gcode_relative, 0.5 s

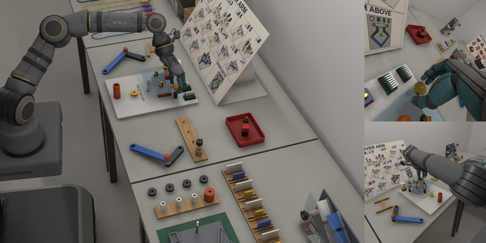R 574 63 63, 1 0 -100, 40 -91 0, 36, tips 13 15 104, 18 64 105, 4 64 105. Camera 353 -1159 1134, 14 69 -71, 99 -16 4

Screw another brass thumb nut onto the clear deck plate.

G91 G1 X0.4 Y-1.2 Z13.5 A-0.1 B0.0 C15.8 S36.4
